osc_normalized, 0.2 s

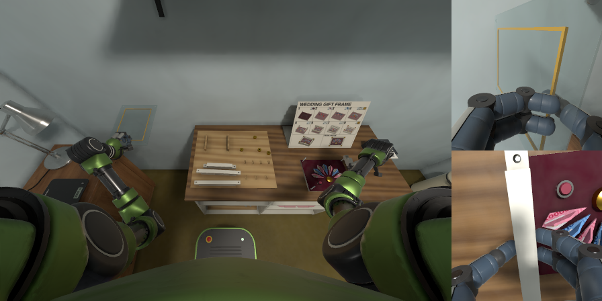R 471 -724 879, 1 3 -100, 1 100 3, 17, tips 0 -18 145, 12 16 146, -12 16 146. L 578 483 1062, 93 1 -38, -38 0 -93, 0, tips 0 24 145, 12 19 116, -12 19 116. Base. Head 0 57. Camera 119 -1 1654, 53 0 -85, 0 -100 0

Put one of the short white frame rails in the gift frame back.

[-0.002, -0.005, -0.089, 0.000, 0.000, 0.000, 0.97, 0.000, 0.000, 0.000, 0.000, 0.000, 0.000, 0.000, 0.000, 0.000, 0.000, 0.000, 0.000, 0.000, 0.000, 0.000, 0.99, 0.000, 0.000, 0.000, 0.000, 0.000, 0.000, 0.000, 0.000, 0.000, 0.000, 0.000, 0.000, 0.000, 0.000]
